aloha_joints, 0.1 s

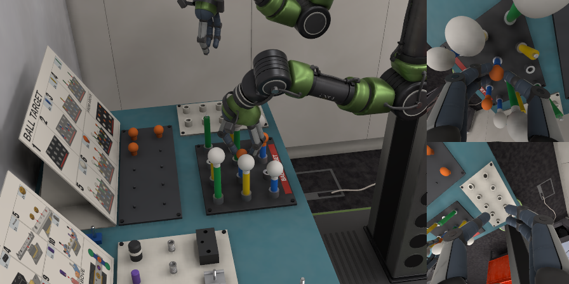R joints -7 11 122 34 -106 141, 497 -113 206, 0 0 -100, -45 -89 0, 26, tips 0 -22 146, 12 21 147, -12 21 147. L joints 9 -6 121 26 -84 142, 463 230 92, 0 0 -100, 83 -56 0, 17, tips 0 17 145, 12 -17 146, -12 -17 146. Torso joints 697. Base. Camera 616 1215 843, -7 -81 -59, -99 12 -4
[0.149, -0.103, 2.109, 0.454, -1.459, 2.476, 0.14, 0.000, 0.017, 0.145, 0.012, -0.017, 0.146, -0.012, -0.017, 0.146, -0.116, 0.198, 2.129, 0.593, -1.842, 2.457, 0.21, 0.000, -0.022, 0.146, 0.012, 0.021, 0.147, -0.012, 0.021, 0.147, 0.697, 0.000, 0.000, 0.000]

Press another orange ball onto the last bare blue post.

[0.148, -0.114, 2.075, 0.456, -1.418, 2.457, 0.02, 0.000, 0.005, 0.141, 0.012, -0.006, 0.142, -0.012, -0.006, 0.142, -0.116, 0.199, 2.127, 0.592, -1.842, 2.457, 0.21, 0.000, -0.022, 0.146, 0.012, 0.021, 0.147, -0.012, 0.021, 0.147, 0.697, 0.000, 0.000, 0.000]
